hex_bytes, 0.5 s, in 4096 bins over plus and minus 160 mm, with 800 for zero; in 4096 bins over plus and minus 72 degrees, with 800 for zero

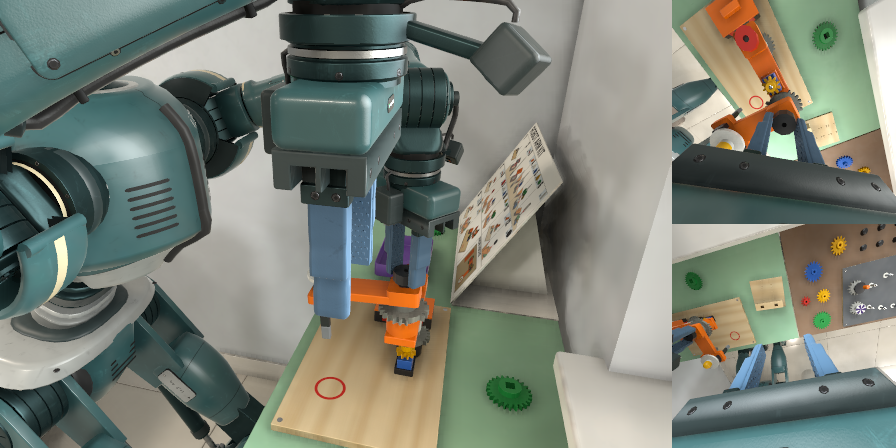R 6 158 269, 0 100 0, -26 0 -96, 54. L 84 304 516, 0 100 0, 56 0 -83, 31. Base. Camera 1253, 0 42 91, 100 0 0

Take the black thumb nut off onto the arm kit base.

8008008008008008008177FE7FD7D58078015F8CC6800800800
